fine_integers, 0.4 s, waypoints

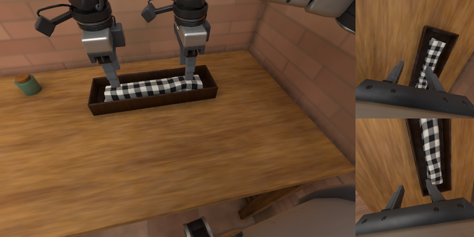R 477 -173 154, 7 -1 -100, 99 -13 7, 57. L 499 10 162, 7 -1 -100, 99 -13 7, 56. Base. Head -19 50. Camera 112 -25 414, 60 -21 -77, -32 -95 0
47702,-17311,15419,23209,20414,756,5669,49917,994,16223,23131,20375,693,5631,0,0,0,-3293,8806

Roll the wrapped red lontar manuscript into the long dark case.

done
